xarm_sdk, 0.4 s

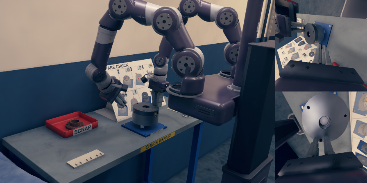R 355 -36 123, 0 0 -100, 99 -12 0, 21. L 374 188 173, 2 -71 -71, -2 71 -71, 4. Base. Camera -486 1050 616, 64 -71 -30, -73 -68 7
right.set_servo_cartesian([354.9, -35.9, 122.8, -179.9, -0.2, 83.1])
right.set_gripper_position(192)
left.set_servo_cartesian([373.7, 188.5, 172.6, -135.0, -0.2, -178.5])
left.set_gripper_position(39)
base.move(0.0, 0.0, 0.0)

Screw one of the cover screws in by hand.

right.set_servo_cartesian([354.9, -35.9, 123.6, -179.8, 0.1, 90.3])
left.set_servo_cartesian([373.8, 188.3, 172.7, -135.0, -0.1, -178.5])
left.set_gripper_position(3)
